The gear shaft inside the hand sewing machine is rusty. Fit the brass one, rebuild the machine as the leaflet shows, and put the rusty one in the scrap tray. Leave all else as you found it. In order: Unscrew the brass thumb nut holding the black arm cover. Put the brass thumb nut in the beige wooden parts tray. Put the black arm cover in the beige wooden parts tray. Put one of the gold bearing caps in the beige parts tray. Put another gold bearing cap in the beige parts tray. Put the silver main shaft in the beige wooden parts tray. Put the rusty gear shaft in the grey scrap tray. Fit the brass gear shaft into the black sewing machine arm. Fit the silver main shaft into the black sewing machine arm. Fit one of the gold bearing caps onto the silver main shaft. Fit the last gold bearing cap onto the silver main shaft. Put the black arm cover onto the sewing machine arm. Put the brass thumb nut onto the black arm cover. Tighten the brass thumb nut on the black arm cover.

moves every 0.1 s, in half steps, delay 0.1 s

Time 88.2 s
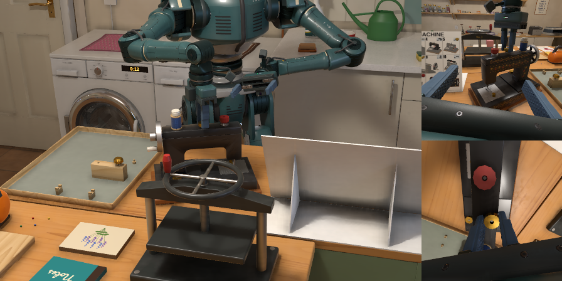C524 R488666650503600500546498411024e435622702 L523662698463507407410523538110e618648761

R500496500500394500500
R498496500500394500500
R498496498500396500500
R500496498500398500500
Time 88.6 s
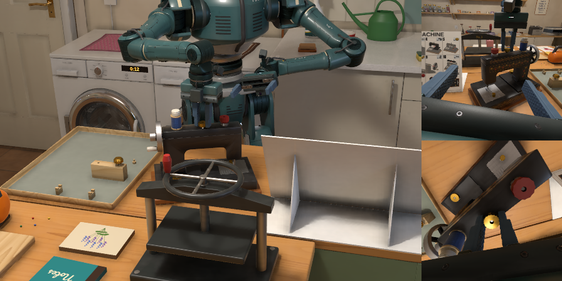C524 R487666650503600502595498470024e435622702 L523662698463508407410523538110e618648761

R500496498500396500500
R500496498500396500500
R500496498498396500500
R500496498500396500500
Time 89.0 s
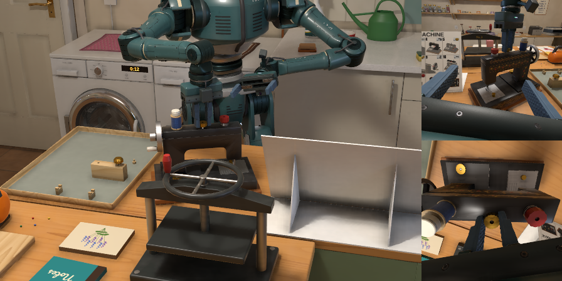C524 R487666649500600503590498544024e435621702 L523662698463507407410523538110e618648761

R500498500500396500500
R500498500500396500500
R500498500500396500500
R500498500500396500500
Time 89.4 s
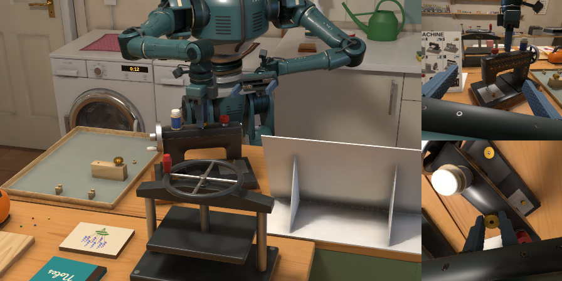C524 R487665649498600502533498594024e435620702 L523662698463507407410523538110e618648761

R500500500500396500500
R500500500500396500500
R500500500500396500500
R500498500500396500500
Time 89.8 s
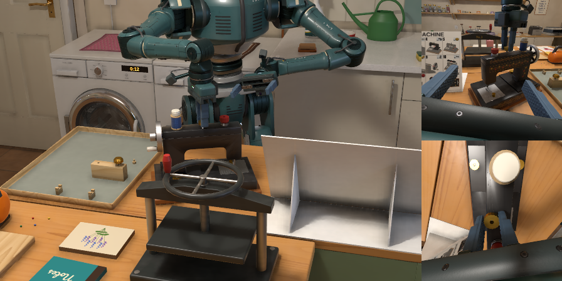C524 R487665648497600500458498591024e435620702 L523662698463508407410523538110e618648761

R500498500500394500500
R500498500500396500500
R500498500500396500500
R500498500500396500500
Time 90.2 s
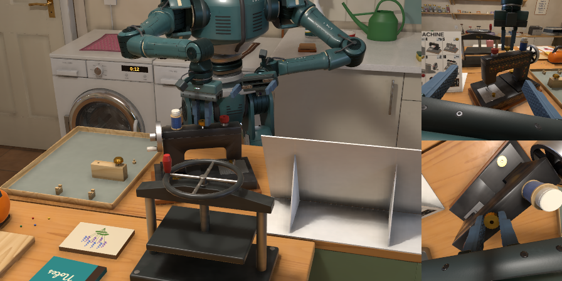C524 R488665648498600498406498535024e435619702 L523662698463507407410523538110e618648761

R500500500500398500500e500490500
R500500500500408500500
R500500502500426500500
R500500502500456502500
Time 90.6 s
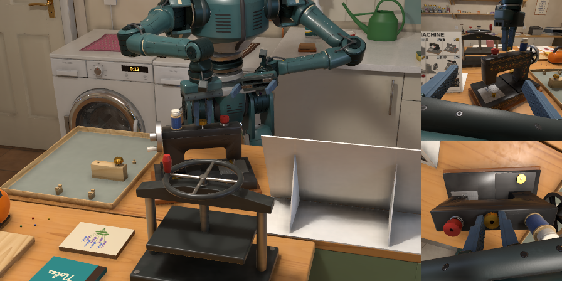C524 R488665649499600497405499470024e435617702 L523661698463507407410523538110e618647762

R500498500
R500498500500498500500
hold
hold
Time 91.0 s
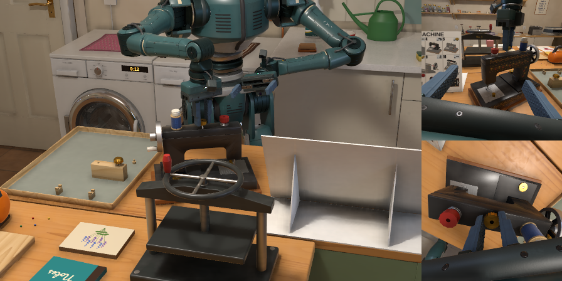C524 R488665649500600497416498446024e435617702 L523662698463508407410523538110e618648762

R500494500
R502486500
R502482500
R502482498
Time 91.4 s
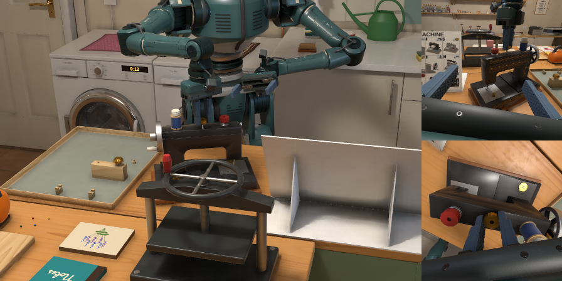C524 R488663649500600497416498446024e435617702 L523662698463507407410523538110e618648762

R500478498
R500474500
R500482500
hold
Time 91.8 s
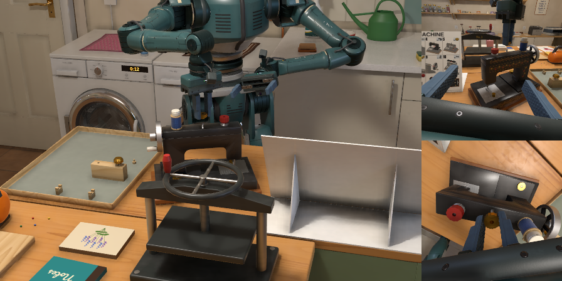C524 R489659649500600497416498446024e435615702 L523662698463507407410523538110e618648762

R500500500
hold
R500500502
R498496514500506500500
R496494530500514500500
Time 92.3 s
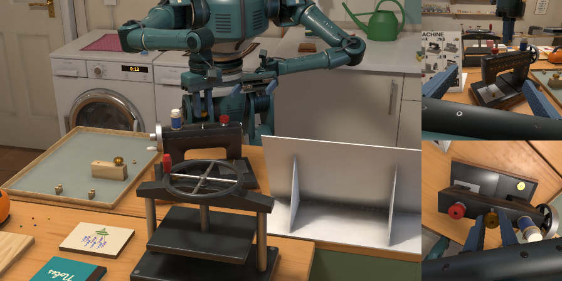C524 R489658649500600497416498446024e435614702 L523662698463507407410523538110e618648762

R492492547500524500500
R486492561502530500500
R469500564502530500500
R453514564500528500500
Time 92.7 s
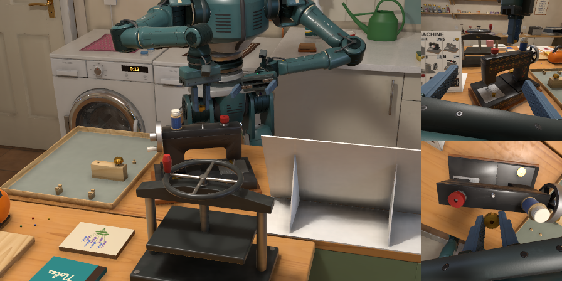C524 R487656658499600497408498460024e428615705 L523662698463507407410523538110e618648762

R445522565500528498500
R445524565502528498500
R445522567502526500500
R445522567502526500500
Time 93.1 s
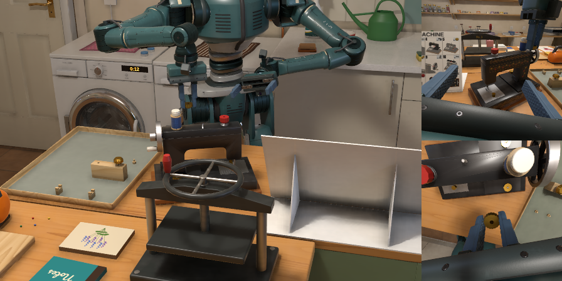C524 R476660672499600497402498480024e413617714 L523662698463507407410523538110e618648762

R446528557502524500500
R449538548502522500500
R448550539500520500500
R447556535500518500500
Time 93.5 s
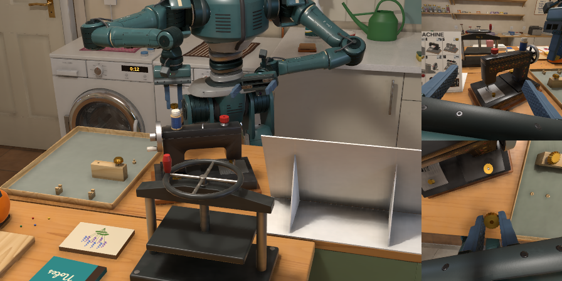C524 R464667684498600498400498498024e401618725 L523662698463507407410523538110e618648762

R443560533500518500500
R443562533500518500500
R447562535500516500500
R449560536500516500500
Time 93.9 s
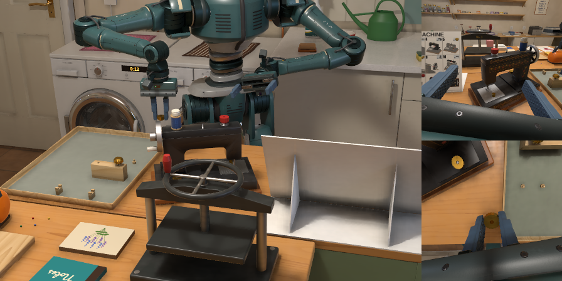C524 R452680692498600498401498512024e392618737 L523662698463507407410523538110e618648762

R449560538500518500500
R447560535500518500500
R454560530500514500500
R462558525500510500500
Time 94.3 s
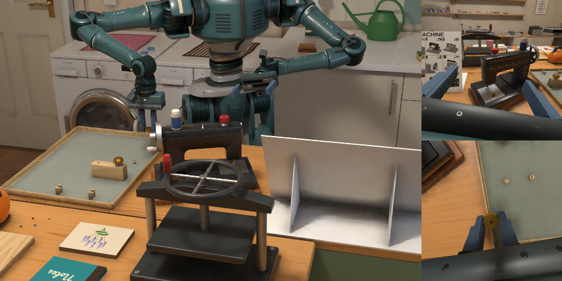C524 R441693699498600498403498525024e388615748 L523662698463507407410523538110e618648762

R476554515500506500500
R483550506
R488544502
R490538503
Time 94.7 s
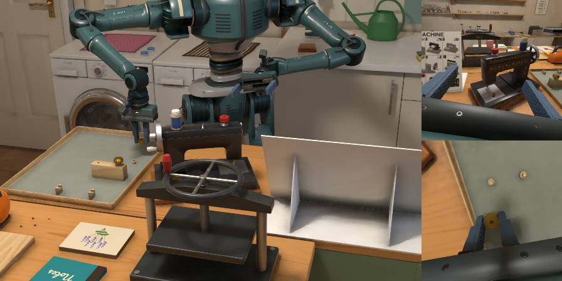C524 R435705703498600498404498529024e387615749 L523662698463508407410523538110e618648762

R492530501
R494522499
R498512500
R500504500
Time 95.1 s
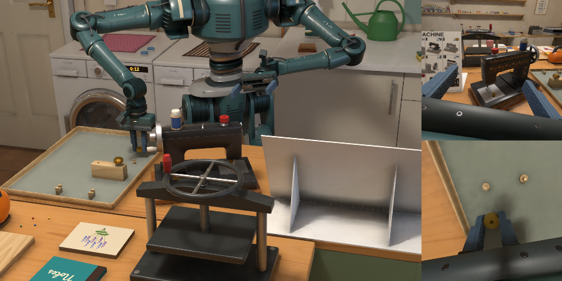C524 R433712703498600498404498529024e388616748 L523662698463508407410523538110e618648762

hold
hold
R500504500
R500508500
R500510500
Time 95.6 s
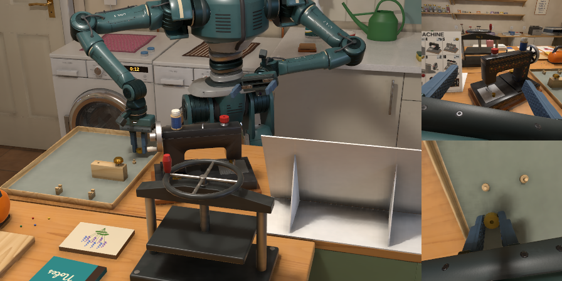C524 R433713703498600498404498529024e388617747 L523662698463507407410523538110e618648762

R500510500
R500508500
R500506500
hold
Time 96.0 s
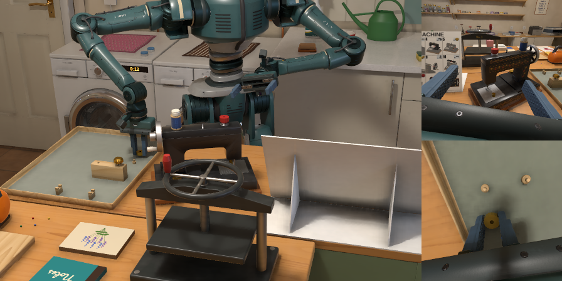C524 R433715703498600498404498529024e388618746 L523662698463508407410523538110e618648762

hold
hold
R500502500
R500504500
R500504500
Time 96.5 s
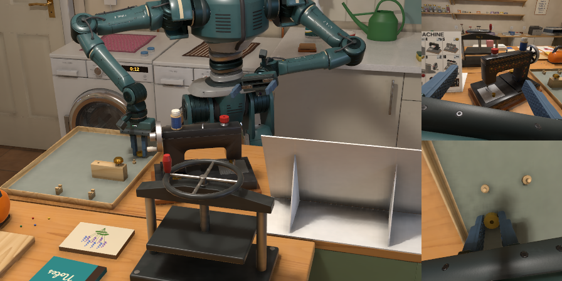C524 R433715703498600498404498529024e388618746 L523662698463507407410523538110e618648762

hold
hold
R500502500
hold
R502502500
